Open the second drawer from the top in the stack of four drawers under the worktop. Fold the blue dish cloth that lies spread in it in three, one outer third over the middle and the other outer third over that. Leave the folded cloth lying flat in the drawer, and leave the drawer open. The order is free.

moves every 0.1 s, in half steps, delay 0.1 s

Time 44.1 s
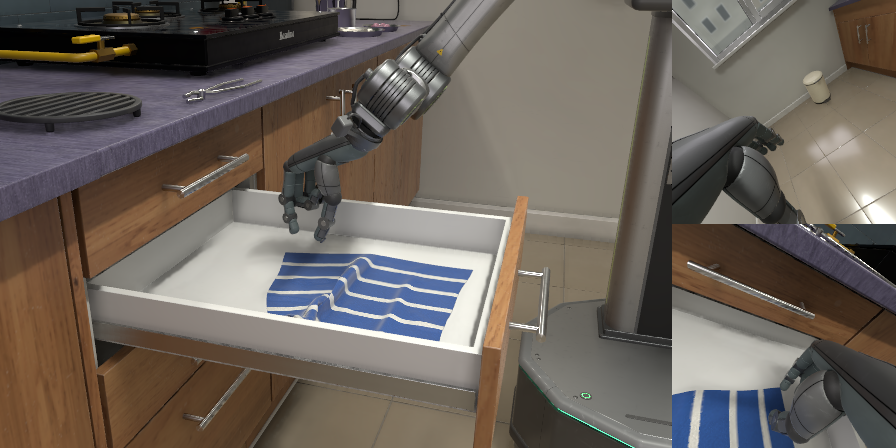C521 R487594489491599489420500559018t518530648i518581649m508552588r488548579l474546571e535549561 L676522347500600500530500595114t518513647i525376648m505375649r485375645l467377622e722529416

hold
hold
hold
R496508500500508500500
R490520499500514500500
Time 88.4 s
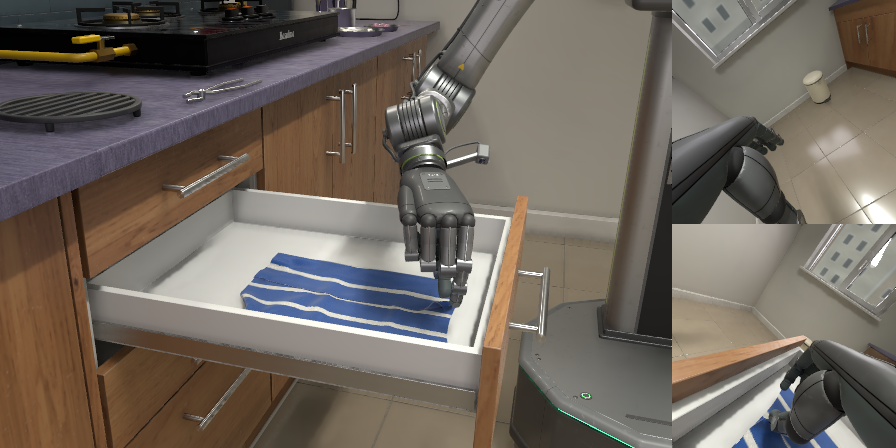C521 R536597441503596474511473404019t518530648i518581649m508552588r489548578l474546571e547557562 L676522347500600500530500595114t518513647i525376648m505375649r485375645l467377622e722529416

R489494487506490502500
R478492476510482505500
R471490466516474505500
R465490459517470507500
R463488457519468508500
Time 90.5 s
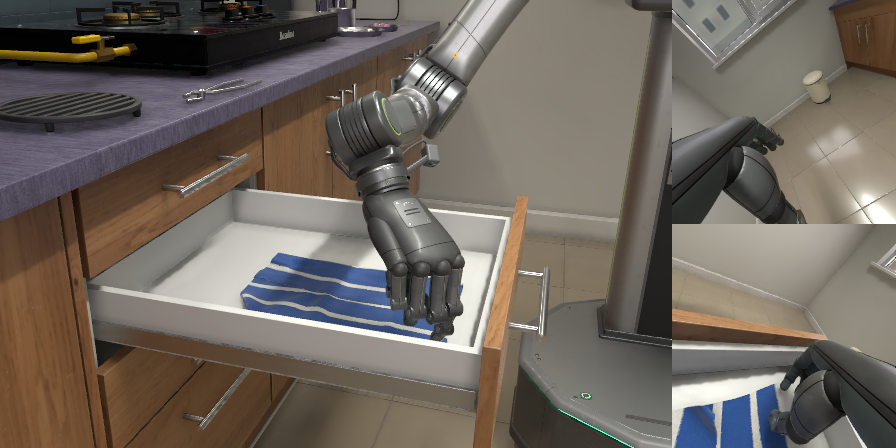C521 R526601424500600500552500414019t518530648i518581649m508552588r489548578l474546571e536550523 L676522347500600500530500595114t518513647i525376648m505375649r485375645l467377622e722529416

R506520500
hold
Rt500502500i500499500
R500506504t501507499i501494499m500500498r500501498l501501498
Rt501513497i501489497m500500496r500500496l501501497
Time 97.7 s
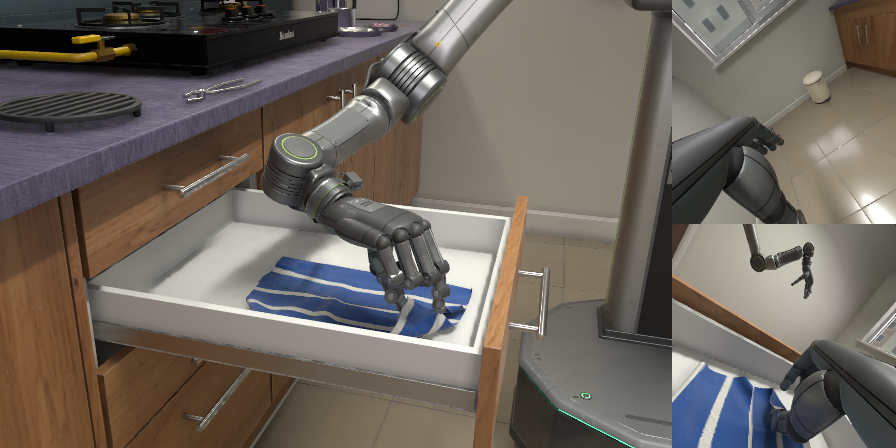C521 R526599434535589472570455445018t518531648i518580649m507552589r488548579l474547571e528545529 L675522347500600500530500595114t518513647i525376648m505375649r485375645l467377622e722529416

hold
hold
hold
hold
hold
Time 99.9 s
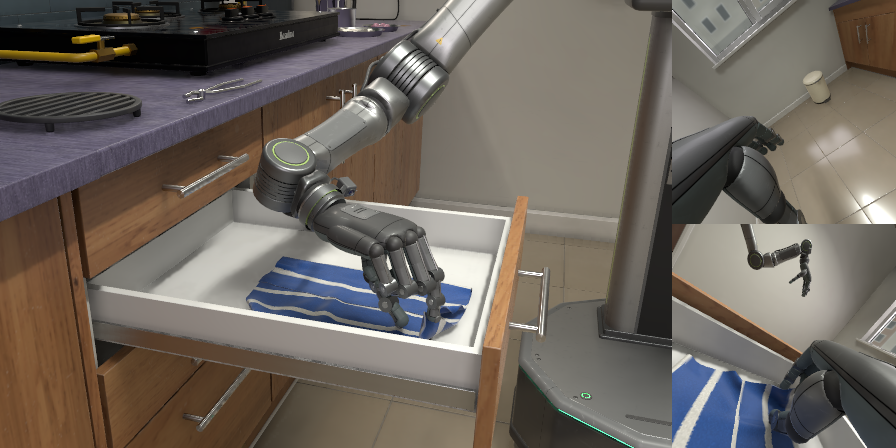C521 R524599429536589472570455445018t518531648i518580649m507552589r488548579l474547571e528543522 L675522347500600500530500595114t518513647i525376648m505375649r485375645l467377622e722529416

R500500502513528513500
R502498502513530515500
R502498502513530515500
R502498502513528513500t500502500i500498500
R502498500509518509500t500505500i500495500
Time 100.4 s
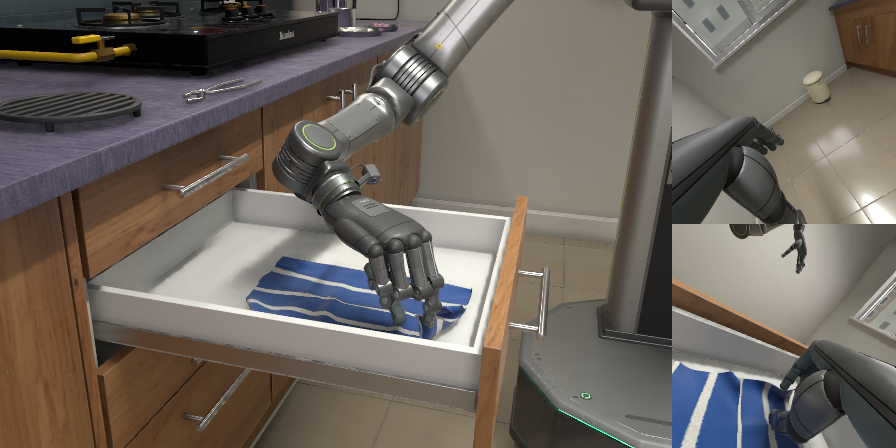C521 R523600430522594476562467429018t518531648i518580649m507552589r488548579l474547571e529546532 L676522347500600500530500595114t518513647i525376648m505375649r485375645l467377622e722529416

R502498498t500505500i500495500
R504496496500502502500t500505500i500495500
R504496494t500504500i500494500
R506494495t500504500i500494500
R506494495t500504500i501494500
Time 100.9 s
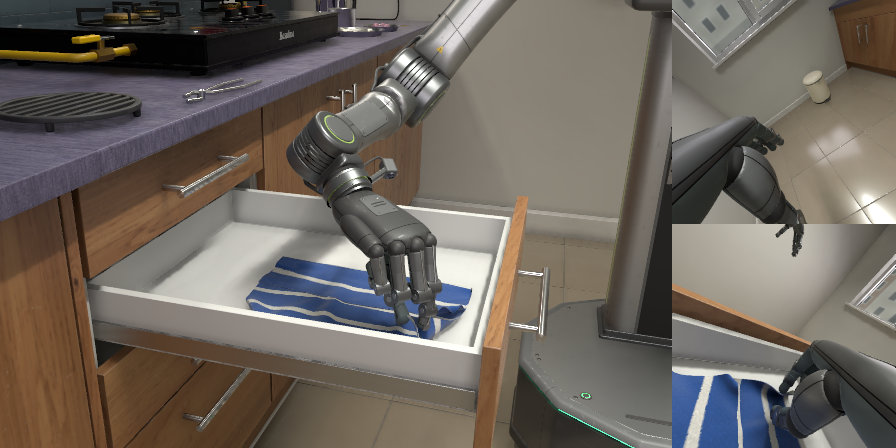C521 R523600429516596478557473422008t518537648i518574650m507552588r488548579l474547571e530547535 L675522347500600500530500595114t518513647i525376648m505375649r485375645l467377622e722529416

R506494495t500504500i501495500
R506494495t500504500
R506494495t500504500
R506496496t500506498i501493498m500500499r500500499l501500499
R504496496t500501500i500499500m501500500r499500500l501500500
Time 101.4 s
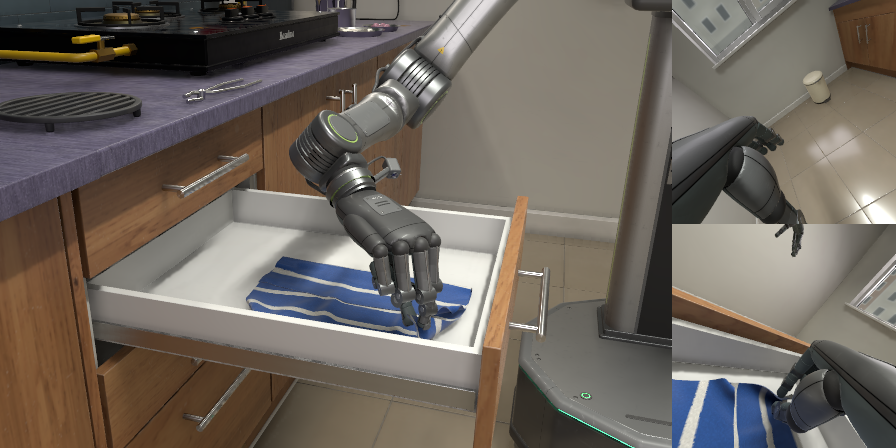C521 R524599428516596478557472423000t518543648i519567650m507552588r488548579l474547571e531548534 L675522347500600500530500595114t518513647i525376648m505375649r485375645l467377622e722529416

R504496498t500501500m500500501r499500500
Rt500498500i500501500m500500501
Rt500504499i500495499m500500499r500500499l500500499
R502498500t499500500i500501500m500500499r501500500l500499500
Rl500499500
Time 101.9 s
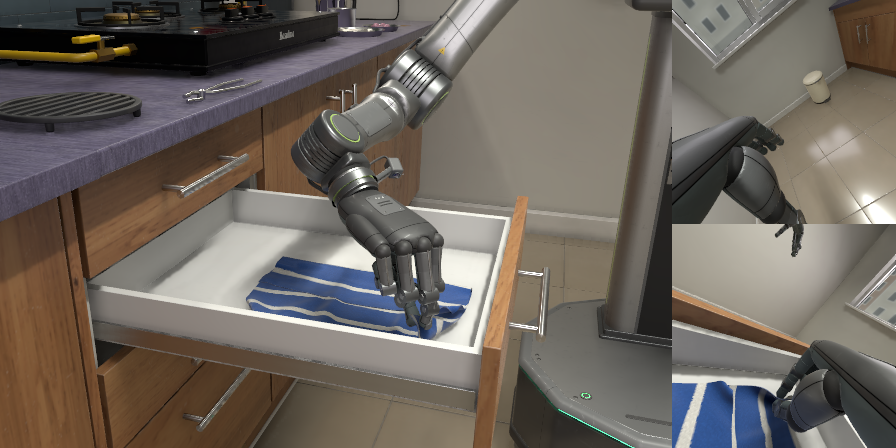C521 R524599427516596478557472423000t518545647i520564649m507552589r488548579l475547571e531548533 L675522347500600500530500595114t518513647i525376648m505375649r485375645l467377622e722529416

Rt500499501m500500501l500500501
hold
hold
R498502496
R497506492
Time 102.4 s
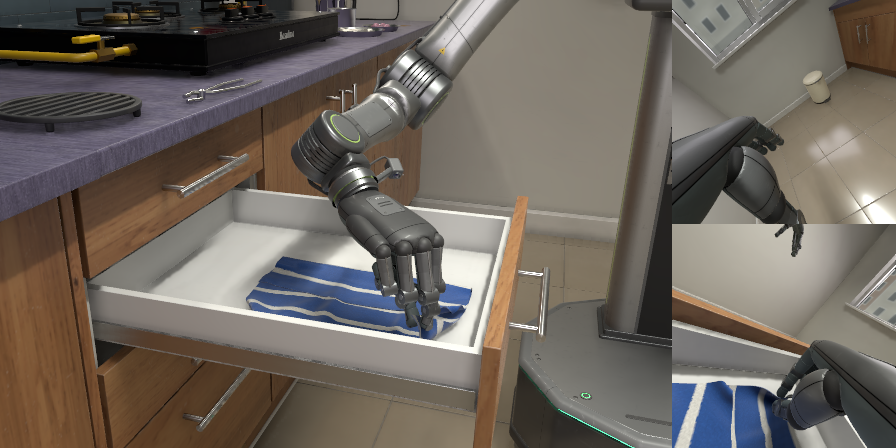C521 R524599427516596478557472423000t518544648i520566649m508552589r489548579l474546571e531548533 L675522347500600500530500595114t518513647i525376648m505375649r485375645l467377622e722529416

R497510490
R497510490
hold
R498500496
hold
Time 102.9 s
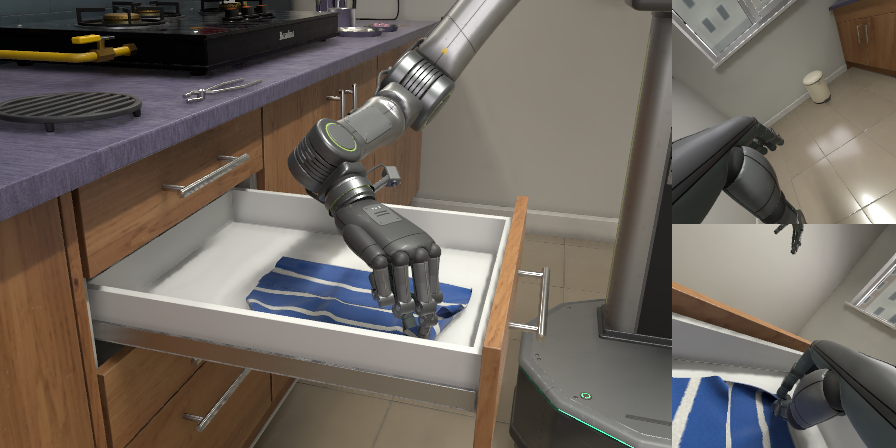C521 R523602425516596478557472423000t518544648i520566649m508552589r489548579l474546571e532548530 L675522347500600500530500595114t518513647i525376648m505375649r485375645l467377622e722529416

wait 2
Rt500503500i500499500
Rt500506500i500495500
hold
Rt500506500i501495500
Rt500507499i501493498
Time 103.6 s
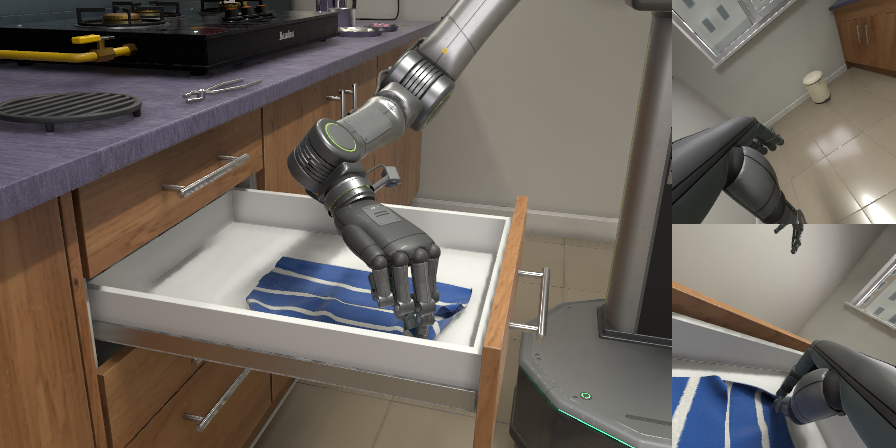C521 R523602425516596478557472423000t518547649i519564650m508552589r489548579l474546571e532548530 L675522347500600500530500595114t518513647i525376648m505375649r485375645l467377622e722529416

hold
Rt500508497i501493498m500500499l500500499
Rt501511496i502489497m500500496r500500497l501500497
Rt501514495i502485495r500500496
Rm500500496l501501497
R502496502m500500496r500500496l501501497
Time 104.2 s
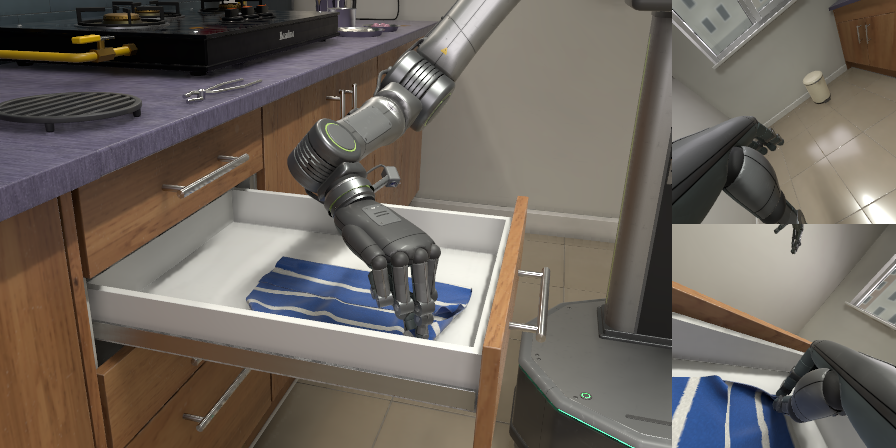C521 R523602425516596478557472423000t518548649i519564650m508552585r489548576l475546569e532548530 L675522347500600500530500595114t518513647i525376648m505375649r485375645l467377622e722529416

R501492508500504500500m500500496l501501497
R501484516500508500500m500500496r500500497l500500497
R500478524500512500500m500500496r499500497l500500497
R501474532500514500500m500500496r499501497
R501474540500516500500m500500497r500501497l500501497
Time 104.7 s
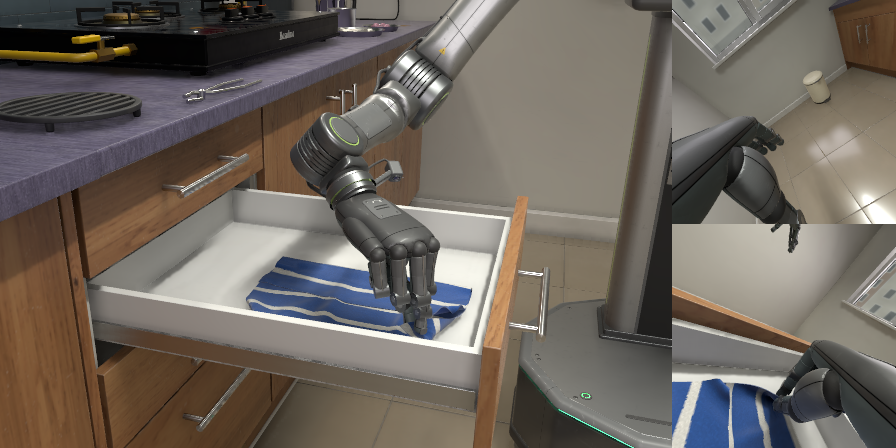C521 R523600427515596477554473420000t517548649i519564650m508552580r489548572l475547564e531548534 L675522347500600500530500595114t518513647i525376648m505375649r485375645l467377622e722529416

R502474544500516500500m500501497r500501497
R501478542500516500500l500501498
R501482534498512500500m500501498r499501498l500501499
R502488522r499502499l500501499
hold
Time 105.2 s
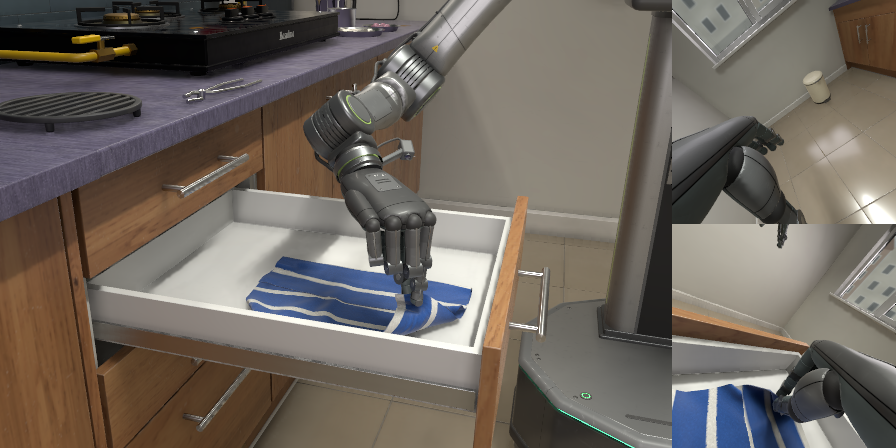C521 R523595435512596475544473414000t517548649i519564650m508553575r488549568l474549561e530547548 L676522347500600500530500595114t518513647i525376648m505375649r485375645l467377622e722529416

R502496502500502500500r500502499
hold
hold
R501498516500504500500
R502496530500508500500
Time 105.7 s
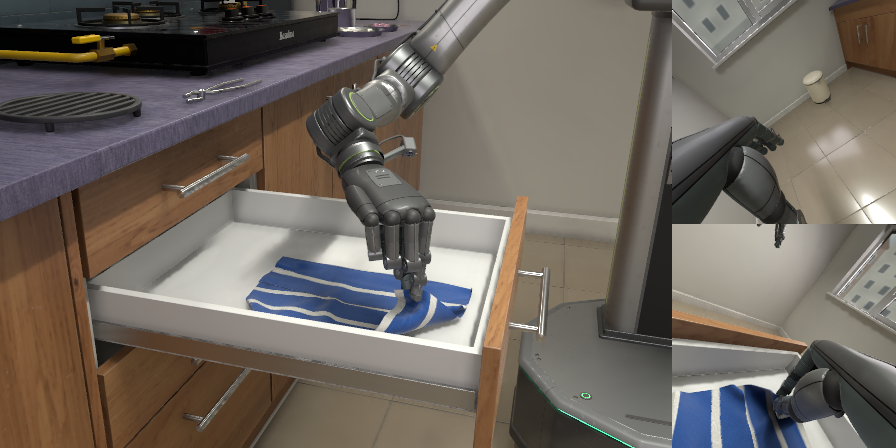C521 R523594437512596475542472414000t517548649i519564650m508553575r488551567l474549561e530547550 L675522347500600500530500595114t518513647i525376648m505375649r485375645l467377622e722529416

R500496548498514500500
R501494556498516500500
R501496564498520500500
R503496564498522500500
R507500565498524500500
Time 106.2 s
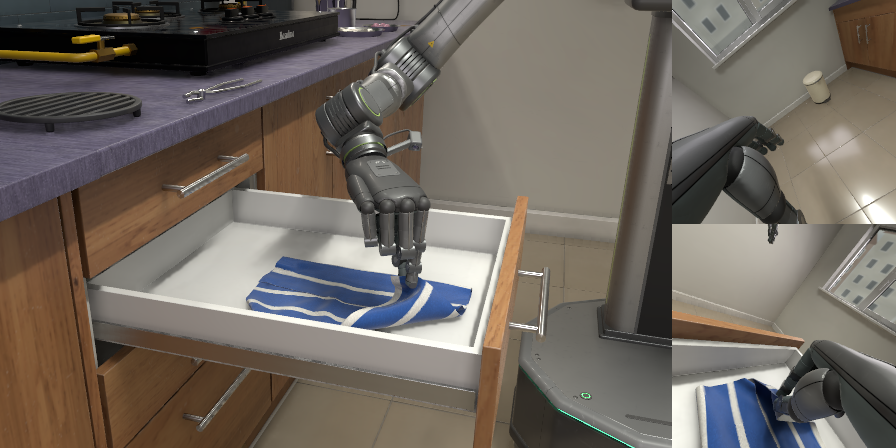C521 R522594446509596473533472410000t517548649i519564650m508553575r488551567l474549561e530545563 L675522347500600500530500595114t518513647i525376648m505375649r485375645l467377622e722529416

R513504565498526500500
R517506564498526500500
R521508564498528500500
R523510560498528500500
R523510558498528500500
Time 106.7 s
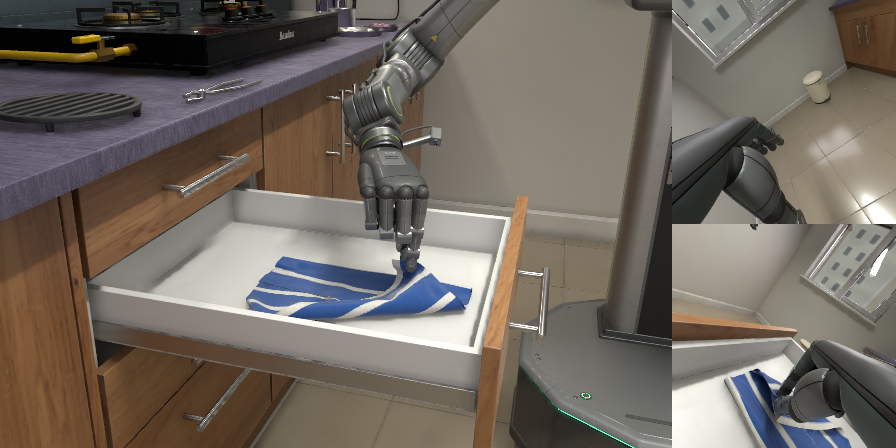C521 R524595459505596471516470406000t517548649i519564650m508553575r488551567l474549561e535542582 L676522347500600500530500595114t518513647i525376648m505375649r485375645l467377622e722529416

R520508552498524500500
R517506541498518500500
R510502525
R505500510500504500500
hold
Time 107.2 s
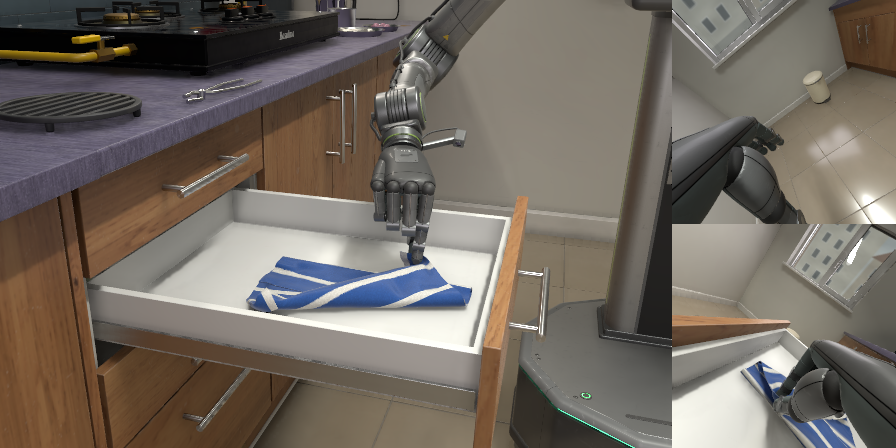C521 R528597471499595469498469405000t517548649i519564650m508553575r488551567l474549561e543542595 L676522347500600500530500595114t518513647i525376648m505375649r485375645l467377622e722529416

hold
hold
R514498497500506500500
R527498492500512498500
R539498483498518496500
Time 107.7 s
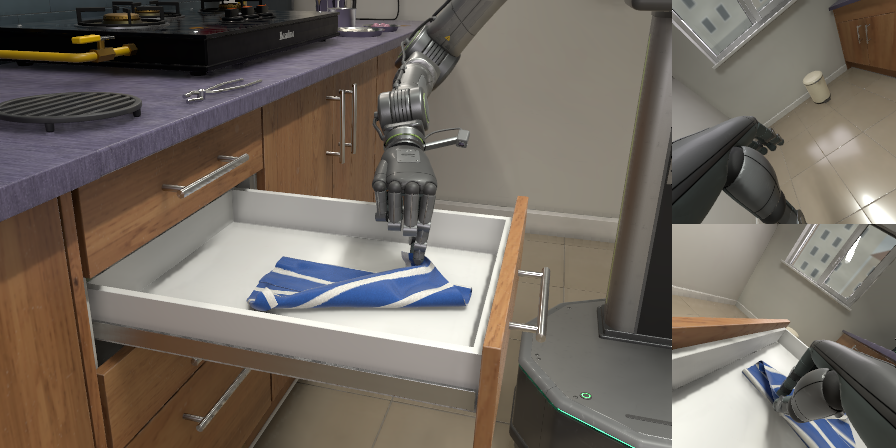C521 R529597471499595469495469405000t517548649i519564650m508553575r488551567l474549561e544543595 L675522347500600500530500595114t518513647i525376648m505375649r485375645l467377622e722529416

R546496478498520496500
R548498472498522494500
R547498470496520494500
R539500469496518496500
R530500474496514498500
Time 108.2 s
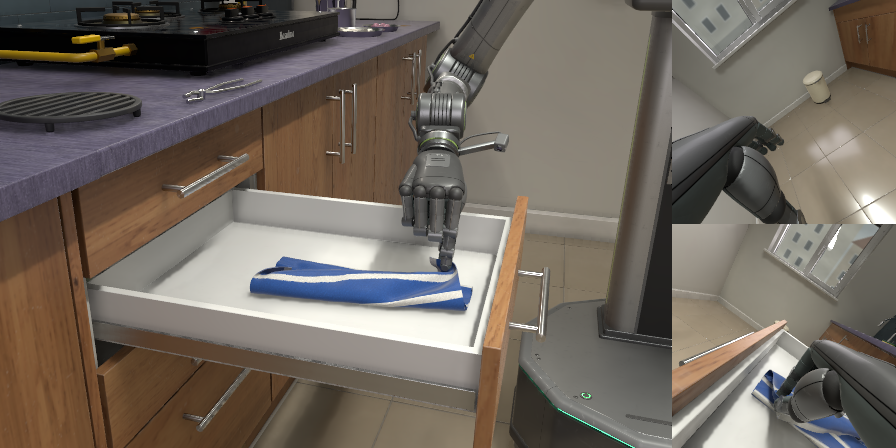C521 R539597465498595468479468407000t516548649i519564650m508553575r488551567l474549561e559553591 L676522347500600500530500595114t518513647i525376648m505375649r485375645l467377622e722529416

R519500484498508498500
hold
hold
hold
hold
R502500494498502500500
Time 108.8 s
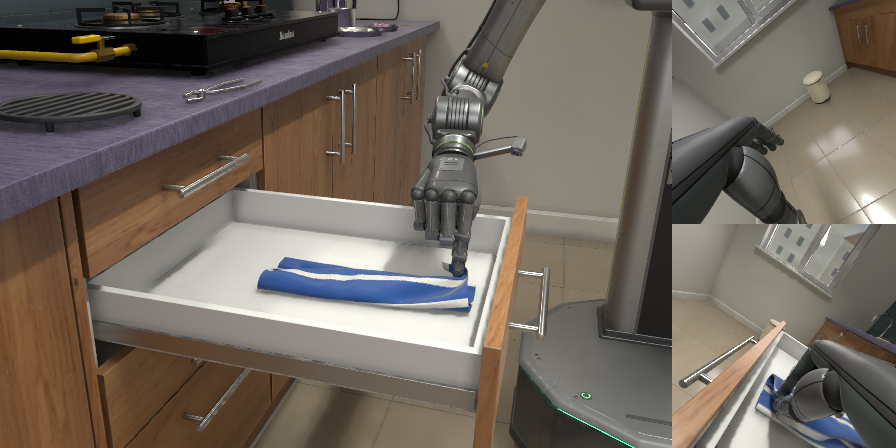C521 R542597463498594467474468409000t516548649i519564650m508553575r488551567l474549561e566558587 L676522347500600500530500595114t518513647i525376648m505375649r485375645l467377622e722529416

R503502488
R506506478498504498500
R504506474498506498500
R504506472496508498500
R504506474496508498500
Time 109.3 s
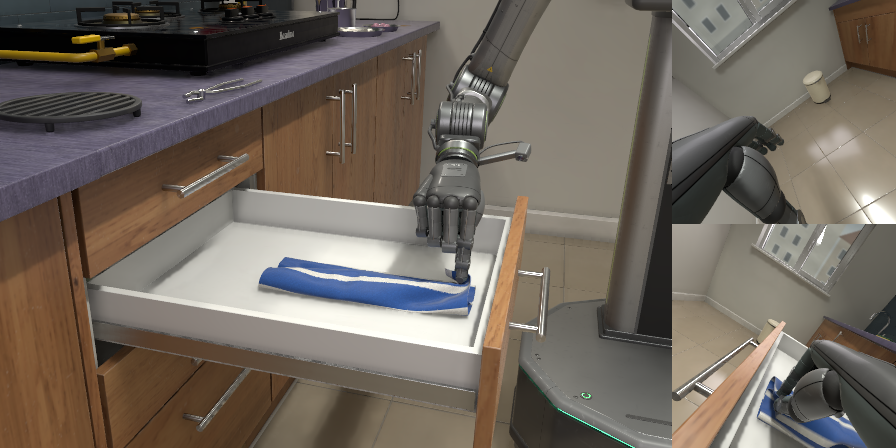C521 R543599458498594466471467410000t516548649i519564650m508553575r488551567l474549561e568560584 L676522347500600500530500595114t518513647i525376648m505375649r485375645l467377622e722529416

R506504476498506498500
R504502478500506498500
R503500488500504500500
hold
R502498500
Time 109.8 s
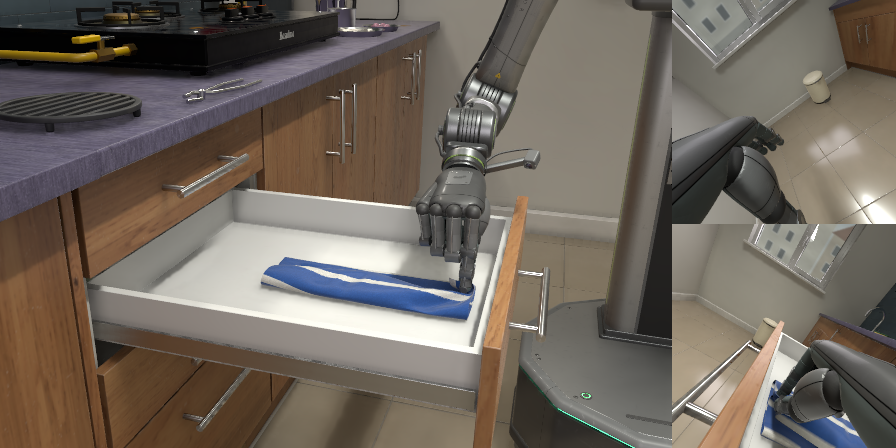C521 R543600454498594465467466412000t516548649i519564650m508553575r488551567l474549561e572563578 L676522347500600500530500595114t518513647i525376648m505375649r485375645l467377622e722529416

hold
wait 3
R500500500
hold
hold
R500498502
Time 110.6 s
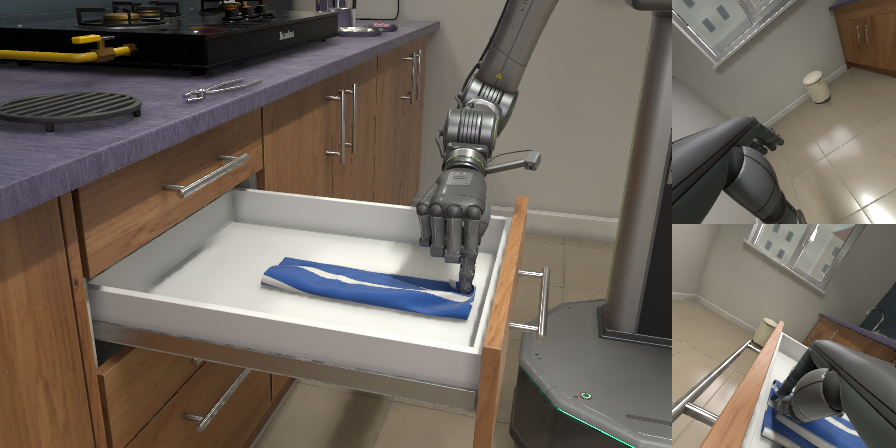C521 R543600453497594465467466412000t516548649i519563650m508553575r488551567l474549561e572563578 L676522347500600500530500595114t518513647i525376648m505375649r485375645l467377622e722529416

hold
hold
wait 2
R502496502t503513496i502488496
R502494504t502503498i500498498m500499505r500498503l501499503
R502494506t502489499i499513500m500499510r500497508l501499504
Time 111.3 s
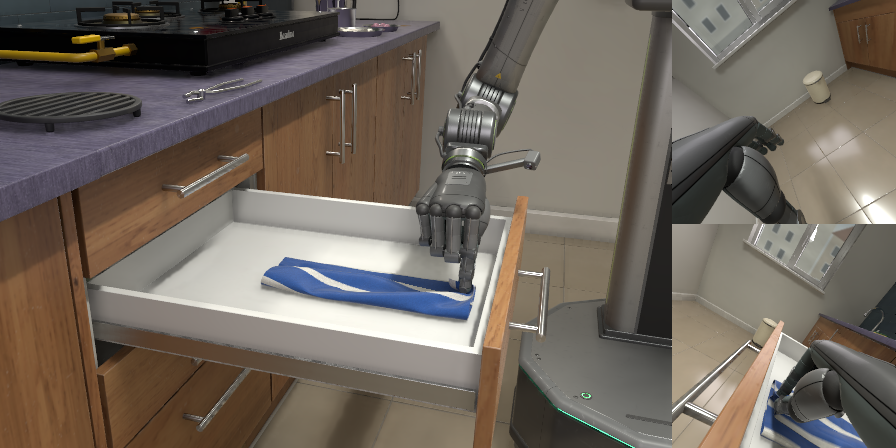C521 R543600454497594465467466412000t516548649i519564650m508553575r488551567l474549561e572563578 L676522347500600500530500595114t518513647i525376648m505375649r485375645l467377622e722529416

R502494506t502482499i498520500m500500509r500498507l501498508
R504494506t501480499i498518499m500500505r500499505l500499505
R503494508t500489500i499509499m500500503r500500502l500499502
R503492508i500501499m500500503r500500502l500500502
R503492508i500499500r500500502
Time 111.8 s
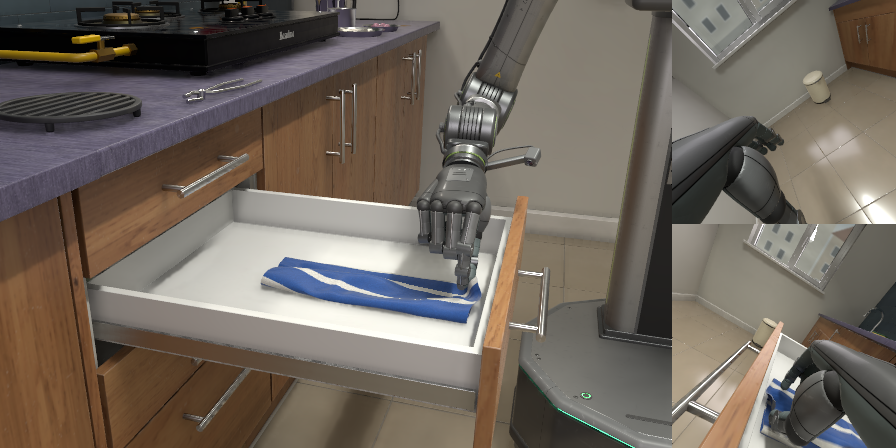C521 R544599455497594465467466412020t518530648i518582649m508552585r488548575l474547568e572563580 L676522347500600500530500595114t518513647i525376648m505375649r485375645l467377622e722529416

R503492508m500500502r500500502
R503494508r500500502l501500502
R502494506r500500502
R502494506
R499486508l500499501
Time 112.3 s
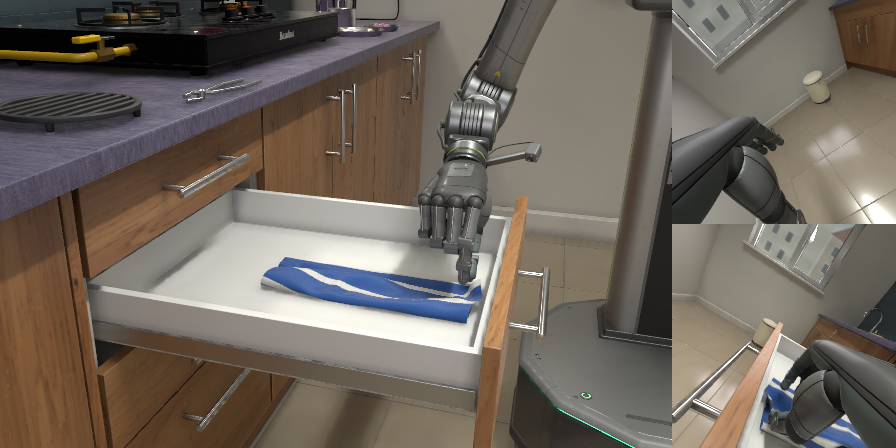C521 R544598456497594465467466412019t518530648i518582649m508552588r488548578l475547571e572562581 L676522347500600500530500595114t518513647i525376648m505375649r485375645l467377622e722529416

R497478512l500499500
R485470515502504500500
R472468520504508498500
R452472522508514499500
R436480523512518499500
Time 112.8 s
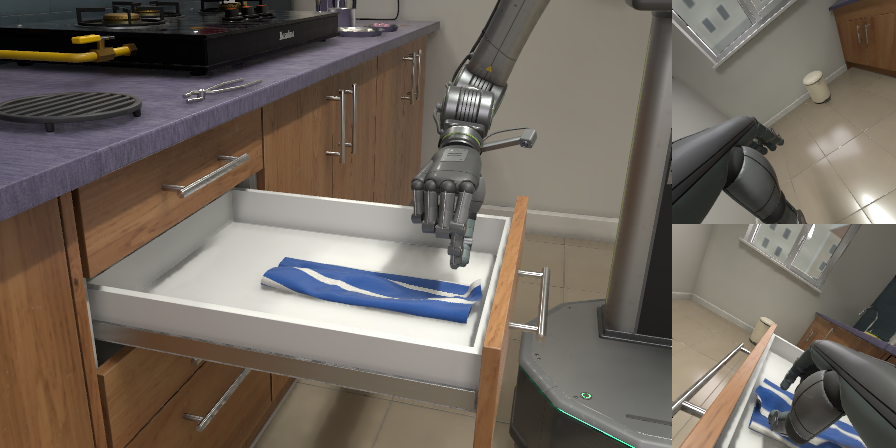C521 R541592460497594466464468413019t518530648i518582649m508552588r488548578l475546571e568560584 L676522347500600500530500595114t518513647i525376648m505375649r485375645l467377622e722529416

R422486522514520499500
R418488521514522499500
R424490520514522499500
R438492517512518501500
R463494509508512501500
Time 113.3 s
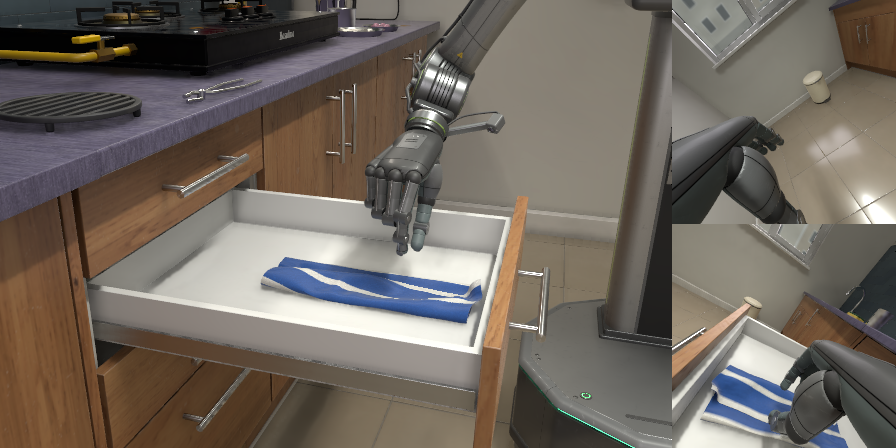C521 R523590465494597477450477417019t518530648i518582649m508552588r488548578l475546571e550552584 L675522347500600500530500595114t518513647i525376648m505375649r485375645l467377622e722529416

R486496505
hold
hold
hold
hold
R486500505498498502500
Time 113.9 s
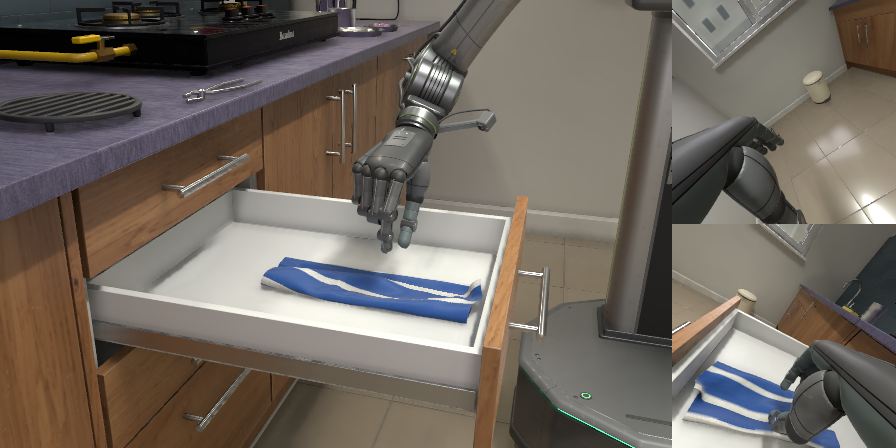C521 R520590466493598480447479418019t518530648i518582649m508552588r488548578l475546571e546550583 L676522347500600500530500595114t518513647i525376648m505375649r485375645l467377622e722529416

R469502510496494504500
R449506516494492505500
R438508519493492507500
R430506522491490507500
R426506522491490507500
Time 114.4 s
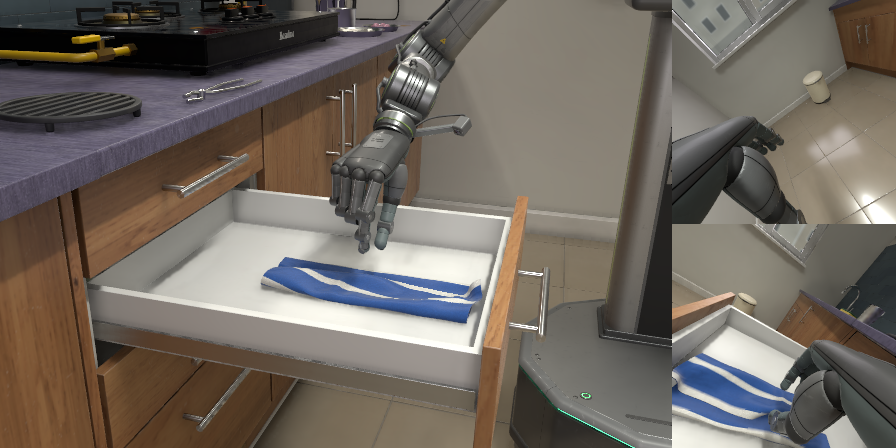C521 R510591468491597476452475416019t518530648i518582649m508552588r488548578l475546571e540544587 L675522347500600500530500595114t518513647i525376648m505375649r485375645l467377622e722529416

R424506524491490509500
R426508522491490509500
R428508522491490509500
R430506522491492507500
R438504519493492507500
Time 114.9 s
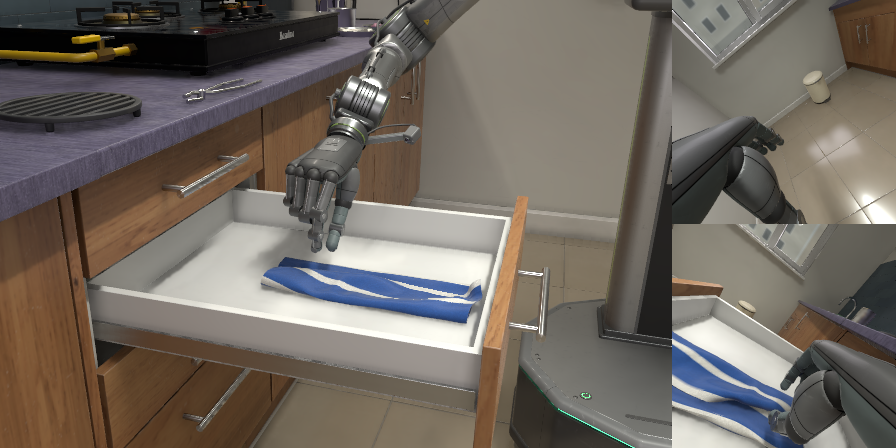C521 R493593472487594469461467414019t518530648i518582649m508552588r488548578l475546571e531533592 L675522347500600500530500595114t518513647i525376648m505375649r485375645l467377622e722529416

R451504516494494505500
R471502510
hold
R498498502500500502500
hold
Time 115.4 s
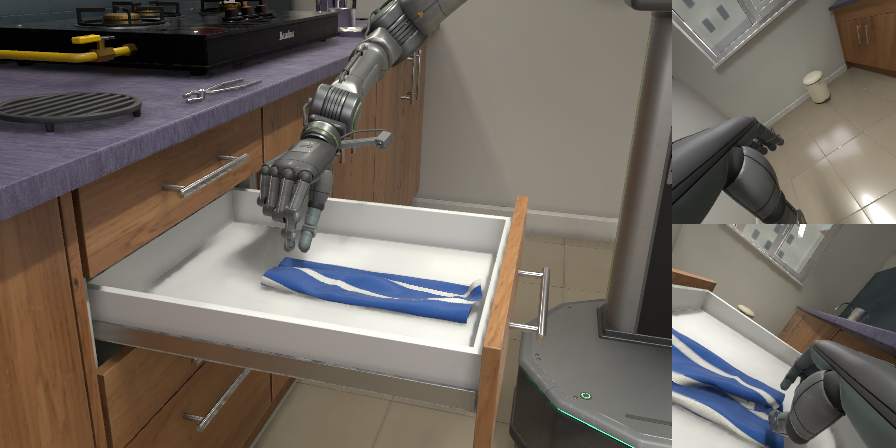C521 R484594474486593465465463414019t518530648i518582649m508552588r488548578l475546571e527529592 L675522347500600500530500595114t518513647i525376648m505375649r485375645l467377622e722529416

R502496500
R504496500t500498500i500502500
R508496495498502502500t500494500i500506500
R515498491t500491500i500509500
R521498486496504502500t500489500i500511500
R526498482494504504500
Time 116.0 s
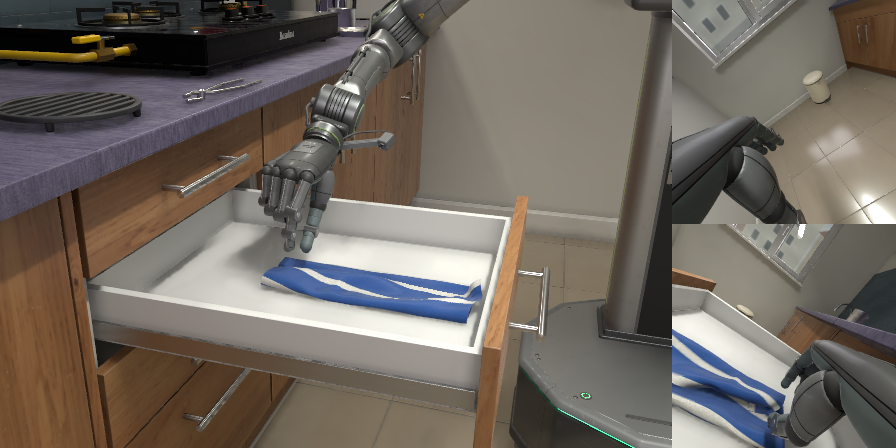C521 R485594474485592465464462415027t518525648i518587649m508552588r488548578l475546571e528530592 L675522347500600500530500595114t518513647i525376648m505375649r485375645l467377622e722529416

R528498480492504503500
R528498478492504503500
R526500480494504504500
R522504482494504504500
R515508483496504502500
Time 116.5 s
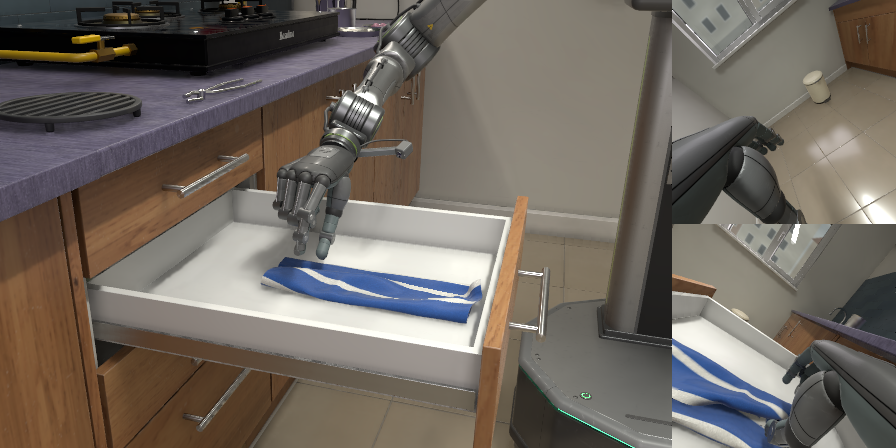C521 R491594469482590461463457418038t518517648i518594649m508552588r488548578l475546571e534537591 L675522347500600500530500595114t518513647i525376648m505375649r485375645l467377622e722529416

R509512485
R501512486
R497512486
R493508485
R493502483
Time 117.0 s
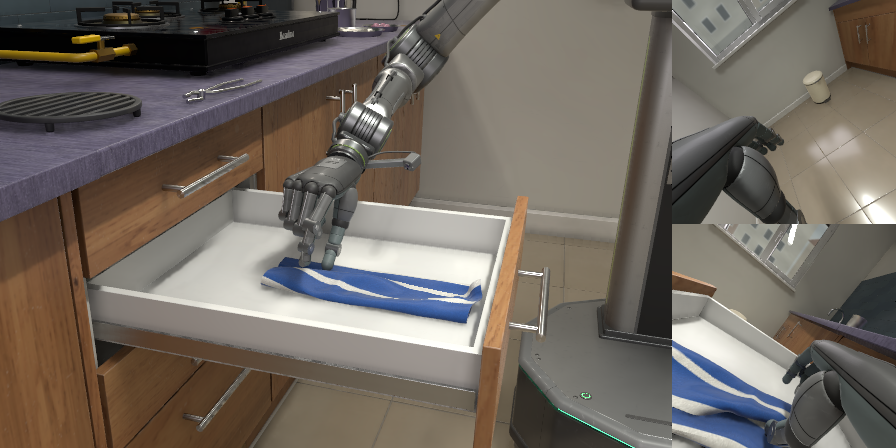C521 R492597465480589459462455419038t518517648i518594649m508552588r488548578l475546571e537542587 L675522347500600500530500595114t518513647i525376648m505375649r485375645l467377622e722529416

R491500481
R491498481
R491496481
R491492481
R493490485
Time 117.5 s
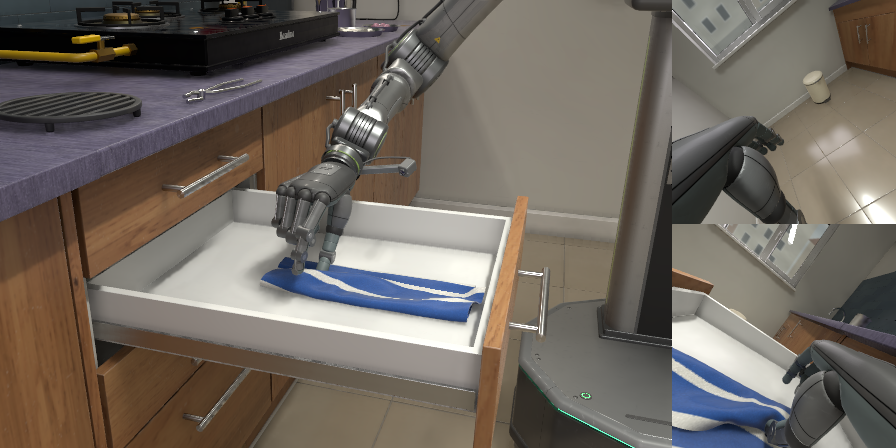C521 R490598461481589459462455419038t518517648i518594649m508552588r488548578l475546571e536544583 L675522347500600500530500595114t518513647i525376648m505375649r485375645l467377622e722529416

R493486487
R495482492
R495478494
R496476500
R498476502
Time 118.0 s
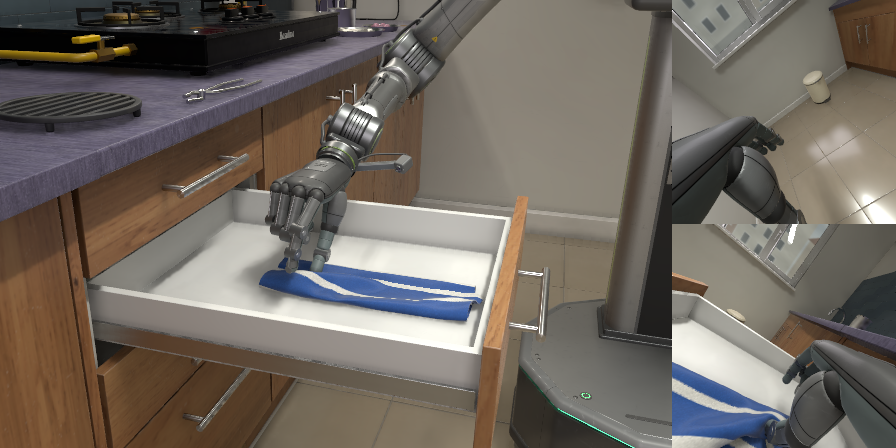C521 R488596458481589459461455419038t518517648i518594649m508552588r488548578l475546571e534543580 L675522347500600500530500595114t518513647i525376648m505375649r485375645l467377622e722529416

R500478504
R502482504
R502486504
hold
hold
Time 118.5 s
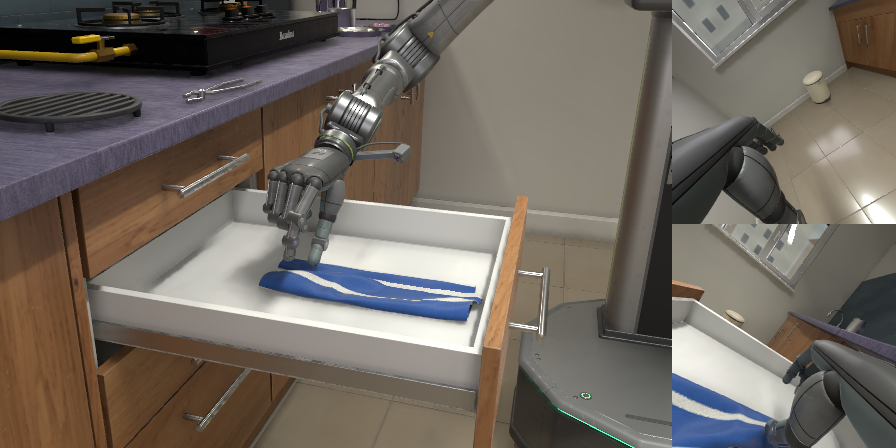C521 R487592458480589459461455419038t518517648i518594649m508552588r488548578l475546571e532540582 L675522347500600500530500595114t518513647i525376648m505375649r485375645l467377622e722529416

hold
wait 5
R504498502498508498500t500503500i500497500
R506498502496518496500t500508500i500494500
R508500505495528492500t500502500i500499500
R508500505493534489500t500503500i500497500
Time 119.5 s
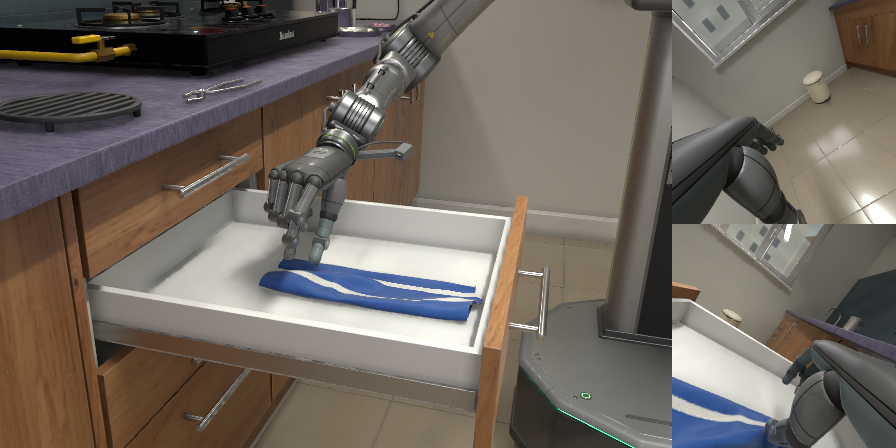C521 R488592459480589460457455422034t518520648i518592649m508552588r488548578l475546571e533541582 L675522347500600500530500595114t518513647i525376648m505375649r485375645l467377622e722529416

R508500505493540489500t500498500i500501500
R508500503493542489500
R508500503493542487500
R508500503493542487500
R508500505493542487500
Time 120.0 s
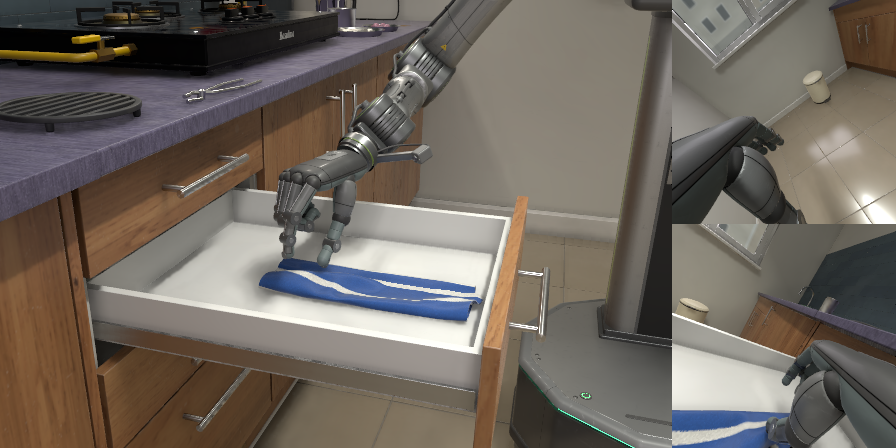C521 R489592459477589461432456441033t518520648i518591649m508552588r488548578l475546571e541548579 L676522347500600500530500595114t518513647i525376648m505375649r485375645l467377622e722529416

R508500505493540489500
R508502505493540487500
R508502503493540487500
R510500503493542487500
R510502503495542488500
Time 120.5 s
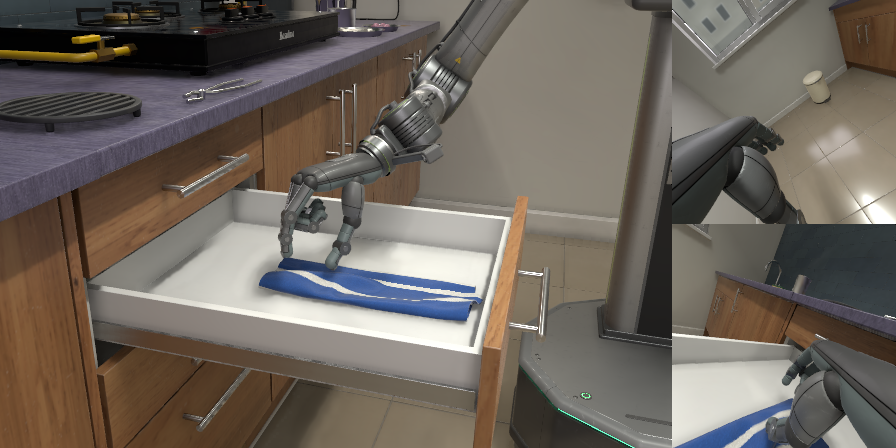C521 R490593460474589464413462468034t518520648i518591649m508552588r488548578l475546571e548555573 L675522347500600500530500595114t518513647i525376648m505375649r485375645l467377622e722529416

R508500503495542488500
R508502503495540488500
R508502503493540487500
R508502505493542487500
R508500505493542487500
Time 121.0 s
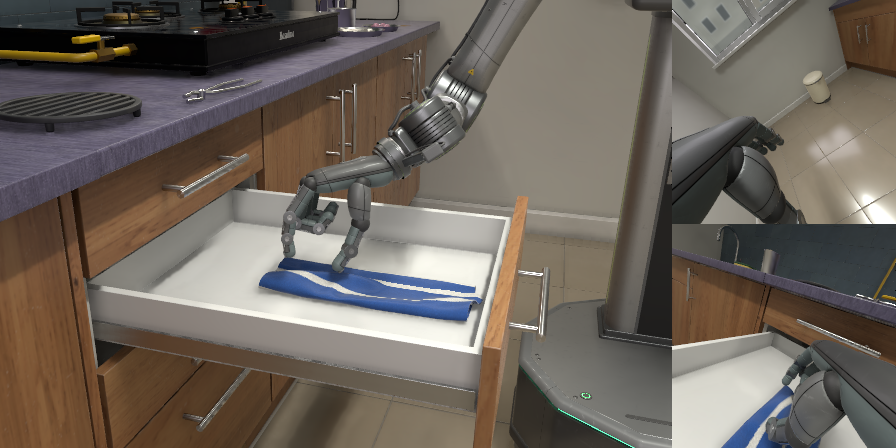C521 R492594461472590468404471500034t518520648i518591649m508552588r488548578l475546571e554560563 L675522347500600500530500595114t518513647i525376648m505375649r485375645l467377622e722529416

R506500502495542488500
R506500502495540488500
R506502502495540486500
R506502502493540485500
R508502505493542487500
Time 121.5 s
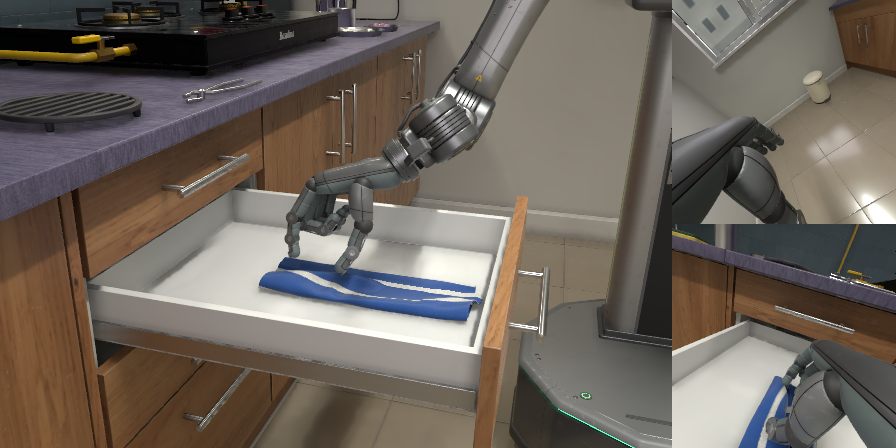C521 R493594462472592472407481532034t518520648i518591649m508552588r488548578l475546571e555563552 L676522347500600500530500595114t518513647i525376648m505375649r485375645l467377622e722529416

R508500503493542487500
R508500505495542488500
R506500502495540488500
R506500502495538488500
R504500504495534488500
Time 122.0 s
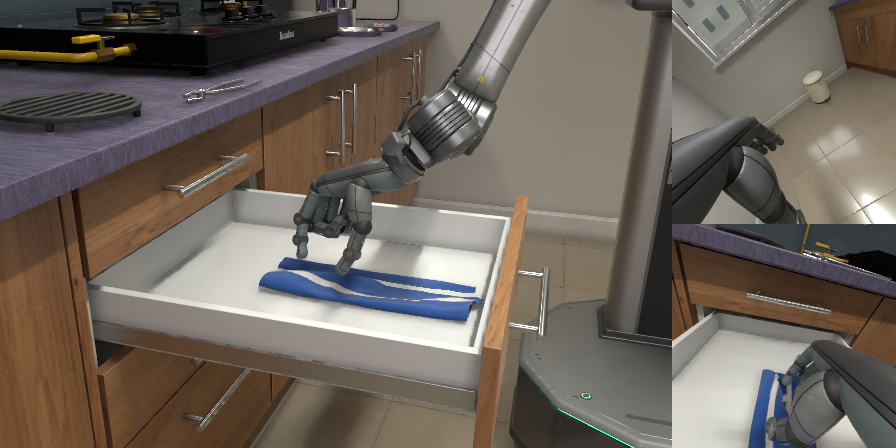C521 R494595463473593476421493562034t518520648i518591649m508552588r488548578l475546571e553562541 L676522347500600500530500595114t518513647i525376648m505375649r485375645l467377622e722529416

R504498502495526490500
R502498502496516494500
hold
hold
hold
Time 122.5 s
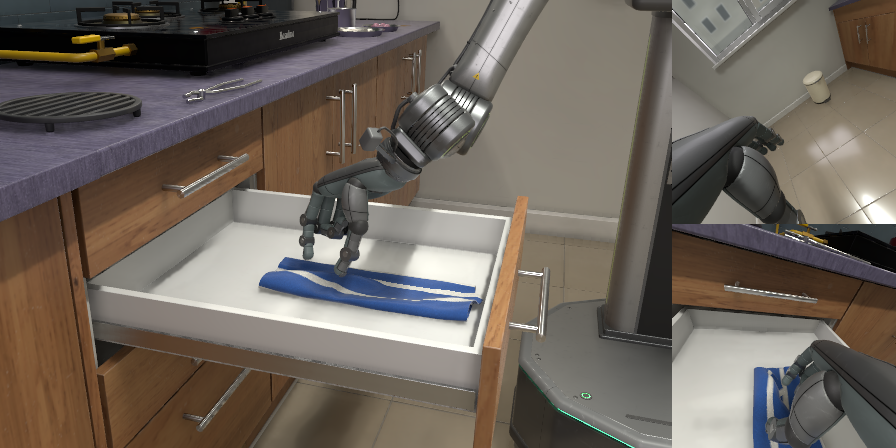C521 R495596463475594477434500575034t518520648i518591649m508552588r488548578l475546571e550560536 L676522347500600500530500595114t518513647i525376648m505375649r485375645l467377622e722529416

R502506502502498500500t500502500i500499500
R502514502502496502500t501507499i501494499m500500499r500500499l500500499
R504524502504492504500t500502500i500499500m500500501r500499500l501500500
R504526502504492504500t500499500
R504524500504492504500r500500501l500500501
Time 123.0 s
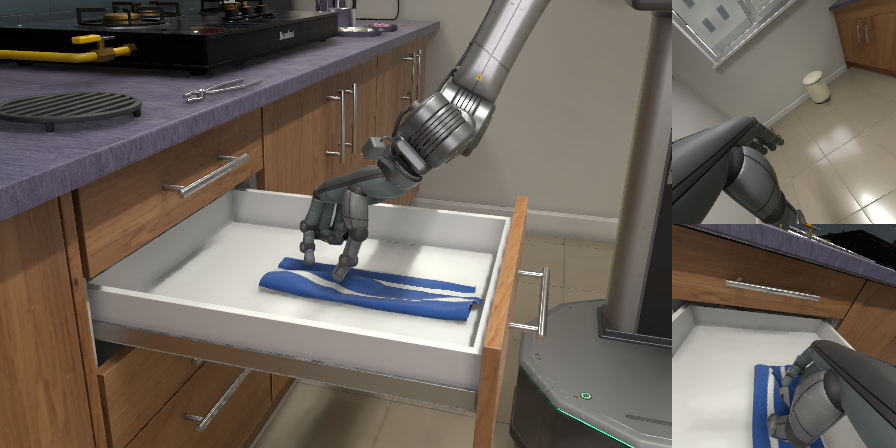C521 R495599463474594478432498573028t518524648i518588649m508552588r488548578l475546571e552561536 L676522347500600500530500595114t518513647i525376648m505375649r485375645l467377622e722529416

R502520500504494504500
R500514500
R500510500502498502500t500498500i500502500
R500504502
R500500504500502500500
